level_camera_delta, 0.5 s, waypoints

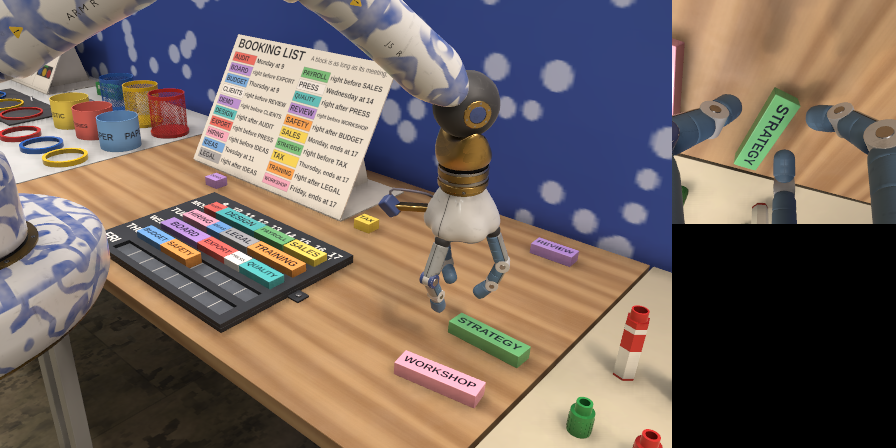R 166 439 713, 8 99 8, 70 -11 70, 48, tips 0 -43 147, 23 14 146, -22 13 147. Base. Camera 514, 0 44 90, 100 -1 0

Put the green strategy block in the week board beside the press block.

R549521477500501499501t500500500i499500499m501500499 B500500500
